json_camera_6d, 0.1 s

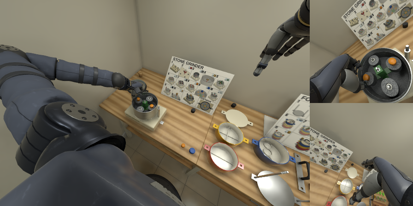R 319 -121 344, 0 62 78, 64 -60 48, 96, tips 15 -12 123, 21 106 124, 4 106 125, -13 107 122, -28 104 102. L -104 -43 729, 0 62 78, -53 66 -53, 19, tips 15 -23 125, 15 -71 126, 6 -43 73, -10 -40 65, -22 -40 59. Base. Head 40 52. Camera 712, 0 -62 -78
{"right": {"position": [0.319, -0.121, 0.344], "rotation": [-0.766, -0.504, 0.400, 0.643, -0.600, 0.476], "gripper": 0.096, "thumb": [0.015, -0.012, 0.123], "index": [0.021, 0.106, 0.124], "middle": [0.004, 0.106, 0.125], "ring": [-0.013, 0.107, 0.122], "little": [-0.028, 0.104, 0.102]}, "left": {"position": [-0.104, -0.043, 0.729], "rotation": [0.847, 0.416, -0.332, -0.532, 0.663, -0.527], "gripper": 0.019, "thumb": [0.015, -0.023, 0.125], "index": [0.015, -0.071, 0.126], "middle": [0.006, -0.043, 0.073], "ring": [-0.010, -0.040, 0.065], "little": [-0.022, -0.040, 0.059]}, "base": [0.000, 0.000, 0.000], "head": [0.698, 0.900]}

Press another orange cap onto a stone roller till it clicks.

{"right": {"position": [0.320, -0.120, 0.344], "rotation": [-0.766, -0.504, 0.399, 0.643, -0.600, 0.476], "gripper": 0.096, "thumb": [0.015, -0.012, 0.123], "index": [0.021, 0.106, 0.124], "middle": [0.004, 0.106, 0.125], "ring": [-0.013, 0.107, 0.122], "little": [-0.028, 0.104, 0.102]}, "left": {"position": [-0.097, -0.055, 0.702], "rotation": [0.830, 0.436, -0.348, -0.558, 0.650, -0.516], "gripper": 0.020, "thumb": [0.015, -0.023, 0.125], "index": [0.015, -0.071, 0.126], "middle": [0.006, -0.044, 0.074], "ring": [-0.010, -0.040, 0.066], "little": [-0.022, -0.040, 0.059]}, "base": [0.000, 0.000, 0.000], "head": [0.697, 0.900]}
